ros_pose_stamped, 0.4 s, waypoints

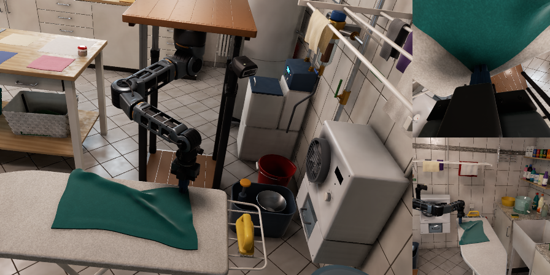R 876 52 895, 1 -1 -100, -33 -94 1, 4. Camera 1822 78 1769, -83 3 -55, -4 99 11
pose: {position: {x: 0.8761, y: 0.0522, z: 0.8950}, orientation: {x: 0.986, y: -0.167, z: 0.004, w: 0.005}}
gripper: {position: 0.0037}

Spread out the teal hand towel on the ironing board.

pose: {position: {x: 0.8649, y: 0.1002, z: 0.8913}, orientation: {x: 0.992, y: -0.126, z: 0.002, w: 0.001}}
gripper: {position: 0.0069}
